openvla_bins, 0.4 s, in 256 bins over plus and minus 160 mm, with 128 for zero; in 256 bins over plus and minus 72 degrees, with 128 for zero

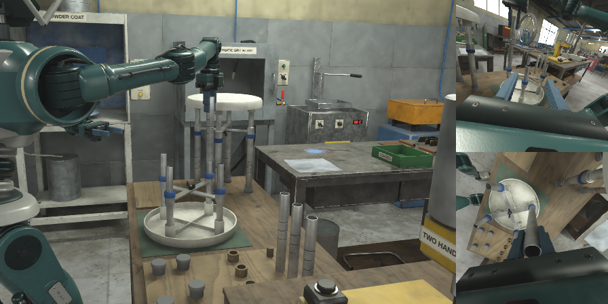R -64 -153 1424, -2 97 25, 50 -20 84, 27. L -427 -73 1512, 87 14 -48, -50 21 -84, 56. Base. Camera 607, 2 -97 -25

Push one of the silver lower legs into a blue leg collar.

127 146 133 128 128 128 0 128 128 128 128 128 128 129 128 128 128
